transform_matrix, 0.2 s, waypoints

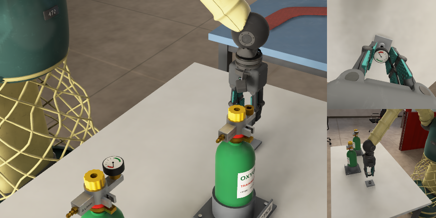R 840 -12 108, 0 0 -100, -99 11 0, 35. Camera 1220 -978 820, -45 70 -56, 85 52 -5
matrix: -0.110 -0.994 -0.001 0.840 -0.994 0.110 0.001 -0.012 -0.001 0.001 -1.000 0.108; gripper: 0.035

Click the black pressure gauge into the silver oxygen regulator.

matrix: -0.110 -0.994 0.000 0.847 -0.994 0.110 0.002 -0.032 -0.002 0.000 -1.000 0.139; gripper: 0.026
